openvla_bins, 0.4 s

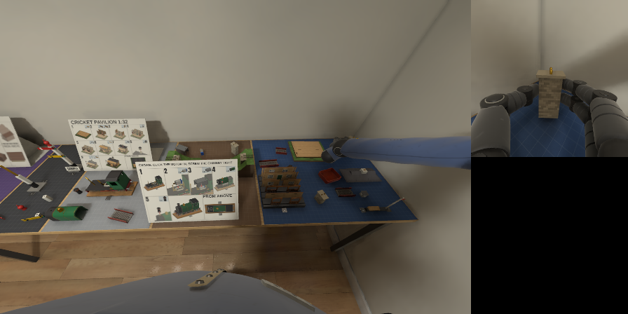R 711 -87 982, 79 -31 53, 60 59 -54, 34, tips 0 -28 175, 15 28 177, -15 29 177. Base. Camera 750, -1 -68 -74

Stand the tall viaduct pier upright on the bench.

127 130 130 130 132 127 32 128 128 128 128 128 128 128 128 128 128 128 128
